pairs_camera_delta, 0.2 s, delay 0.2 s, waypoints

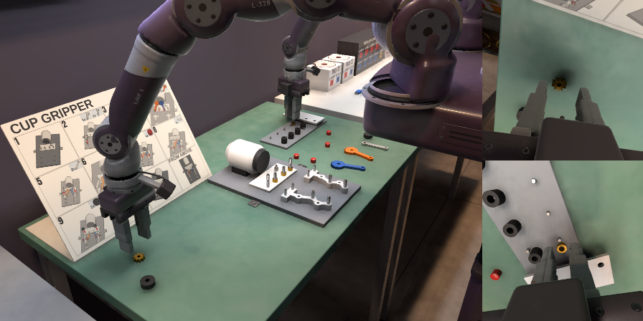R 169 -154 1392, 2 88 48, -67 -34 66, 21. L -209 154 833, 3 88 47, 52 -42 75, 39. Base. Camera 571, -2 -88 -47

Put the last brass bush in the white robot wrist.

R: position x=+4 y=+22 z=+12 | L: position x=+0 y=+0 z=+0 | base forward=+0 left=+0 turn_left=+0.0
